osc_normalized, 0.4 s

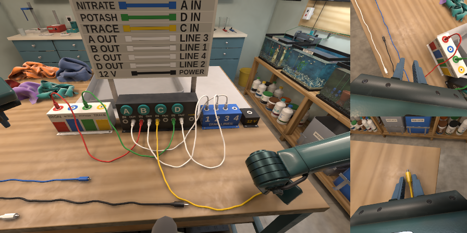R 330 -316 866, 25 -59 -77, -92 -39 0, 20. L 397 390 1065, 31 45 -84, 81 -59 -2, 22. Base. Camera 115 -5 1300, 78 -4 -62, -6 -100 0

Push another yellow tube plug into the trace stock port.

[0.000, 0.000, 0.000, 0.000, 0.000, 0.000, 1.00, 0.000, 0.000, 0.000, 0.000, 0.000, 0.000, 0.60, 0.000, 0.000, 0.000]
